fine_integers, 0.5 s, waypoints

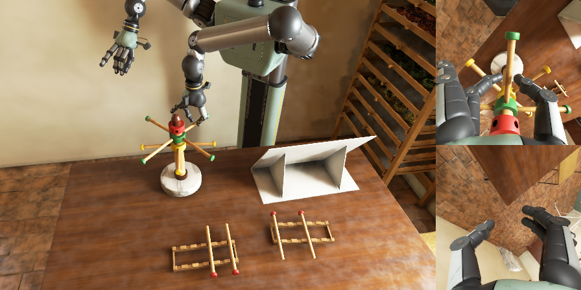R 537 -295 403, 50 0 -87, 82 31 47, 48, tips 0 -34 145, 23 32 146, 0 31 147, -23 102 129. L 483 22 269, 0 0 -100, 5 100 0, 18, tips 0 18 144, 23 -96 135, 0 -17 146, -23 -99 132. Base. Camera 1220 646 1036, -60 -42 -68, -59 81 2
53743,-29546,40259,15753,21832,4201,4755,0,-3383,14453,2303,3192,14636,0,3142,14692,-2303,10224,12908,48336,2218,26922,810,31372,49,1806,0,1838,14430,2303,-9627,13463,0,-1738,14627,-2303,-9898,13229,0,0,0

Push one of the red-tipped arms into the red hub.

53712,-29536,40279,15743,21831,4178,4771,0,-3360,14455,2303,3167,14707,0,3177,14698,-2303,10231,12900,50319,12611,36830,-1325,31357,-16,1915,0,1907,14422,2303,-10322,12861,0,-1717,14622,-2303,-10220,12931,-11,4,2
